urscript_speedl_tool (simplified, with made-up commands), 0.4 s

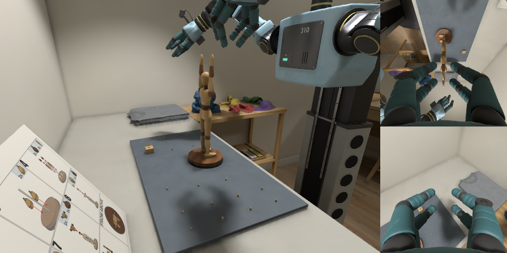R -66 -10 899, -76 62 19, 24 0 97, 29, tips 19 -23 131, 19 23 131, -19 23 131, -19 -23 131. L 96 -32 549, -15 88 44, -94 0 -33, 24, tips 19 20 131, 19 -20 131, -19 -20 131, -19 20 131. Base. Camera 1165, -1 34 94, 100 2 0

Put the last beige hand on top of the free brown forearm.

halt
